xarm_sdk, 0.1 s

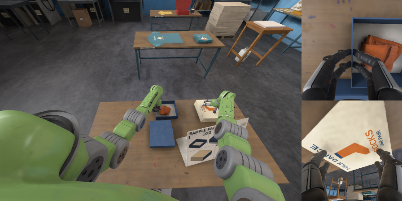R 746 -349 95, 38 -8 -92, 21 98 0, 124, tips 18 -70 147, 18 70 147, -18 70 147, -18 -70 147. L 605 130 44, 0 -1 -100, 32 -95 1, 0, tips 18 7 146, 18 -6 147, -18 -6 147, -18 7 146. Base. Camera 107 21 835, 58 18 -79, 30 -96 0
right.set_servo_cartesian([745.6, -348.7, 95.2, 179.8, 22.8, 167.6])
right.set_gripper_position(835)
right.move_thumb(18.4, -70.1, 146.8)
right.move_index(18.4, 69.8, 146.8)
right.move_middle(-18.4, 70.0, 147.1)
right.move_ring(-18.4, -70.0, 147.0)
left.set_servo_cartesian([604.5, 130.0, 44.1, 179.6, -0.1, 18.4])
left.set_gripper_position(0)
left.move_thumb(18.5, 6.7, 146.2)
left.move_index(18.4, -6.2, 146.7)
left.move_middle(-18.4, -5.7, 146.7)
left.move_ring(-18.4, 7.2, 146.2)
base.move(0.0, 0.0, 0.0)

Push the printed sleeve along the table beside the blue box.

right.set_servo_cartesian([745.4, -348.2, 93.0, 179.8, 22.8, 167.6])
right.set_gripper_position(834)
right.move_thumb(18.4, -70.8, 146.9)
right.move_index(18.4, 69.4, 146.7)
right.move_middle(-18.4, 69.9, 147.1)
right.move_ring(-18.4, -69.9, 147.0)
left.set_servo_cartesian([604.6, 130.0, 44.4, 179.6, -0.1, 18.4])
left.move_thumb(18.4, -6.5, 139.3)
left.move_index(18.4, 14.2, 136.1)
left.move_middle(-18.4, 14.9, 135.5)
left.move_ring(-18.4, -10.9, 136.3)
base.move(0.3, -0.1, 0.0)
